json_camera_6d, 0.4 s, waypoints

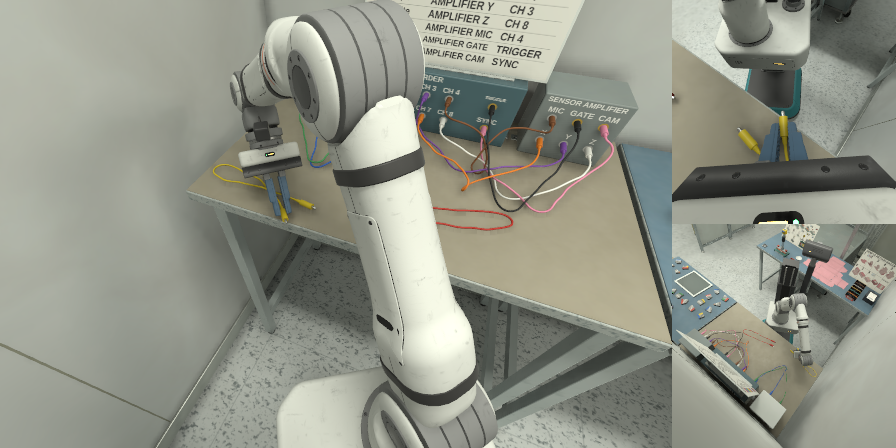R -108 -31 634, 20 95 22, -95 25 -21, 11. Base. Head -10 49. Camera 475, 0 -65 -76
{"arm": {"position": [-0.108, -0.031, 0.634], "rotation": [0.256, 0.167, -0.952, -0.946, 0.246, -0.211], "gripper": 0.011}, "base": [0.000, 0.000, 0.000], "head": [-0.175, 0.859]}

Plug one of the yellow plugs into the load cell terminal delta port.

{"arm": {"position": [-0.109, -0.046, 0.623], "rotation": [0.255, 0.170, -0.952, -0.949, 0.234, -0.212], "gripper": 0.000}, "base": [0.000, 0.000, 0.000], "head": [-0.175, 0.859]}
